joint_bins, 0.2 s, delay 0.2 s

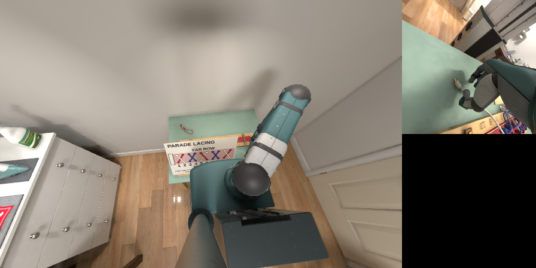R joints 40 73 100 44 170, 282 -200 21, 5 9 -99, -84 54 0, 11, tips 17 28 106, 18 65 108, 6 43 74. Torso joints 833. Base. Head -6 63. Camera 3 166 965, 45 -4 -89, -10 -100 0

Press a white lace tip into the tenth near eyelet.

128 135 122 127 128 7 128 128 128 129 125 128 128 128 128 128 128 128 128 128 128
